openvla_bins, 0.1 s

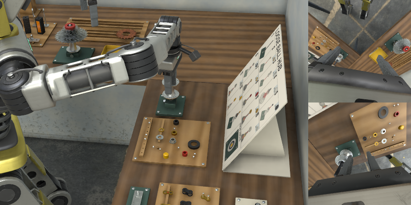R 52 -53 1608, 4 80 60, -29 58 -76, 42. L -201 -274 1589, 3 80 60, -36 -55 75, 110. Base. Camera 1046, -3 -80 -60

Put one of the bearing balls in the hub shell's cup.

118 143 124 128 135 135 30 128 128 128 128 128 128 255 128 128 128
